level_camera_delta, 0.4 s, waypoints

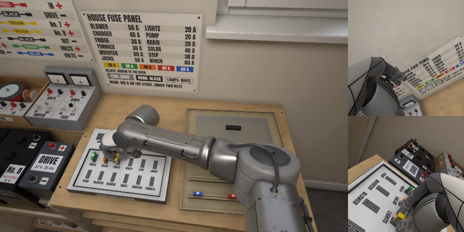R -223 652 368, -6 100 0, -99 -6 10, 2, tips 17 41 134, 26 59 135, 7 59 135, -11 46 60. L -247 92 437, 0 100 0, -2 0 -100, 104, tips 9 10 133, 25 -112 135, 7 -113 135, -11 -113 131. Base. Camera 711, -2 76 65, 100 3 0

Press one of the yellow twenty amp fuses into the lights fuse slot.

R500506500500501500498t500527487i496485494m499486493r500500500 L500500500 B500501500
